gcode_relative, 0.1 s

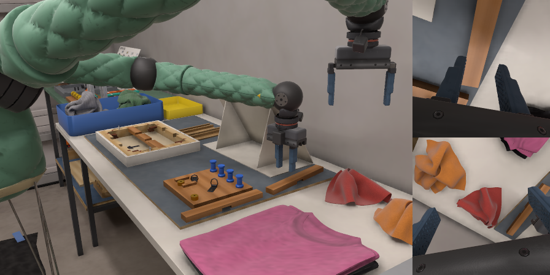R 735 -625 322, 1 0 -100, -63 78 0, 110. L 778 -385 81, 0 0 -100, 0 -100 0, 38. Base. Camera -107 -1094 530, 61 74 -30, 76 -64 -4

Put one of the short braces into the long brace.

T2 G91 G1 X0.4 Y0.8 Z-4.7
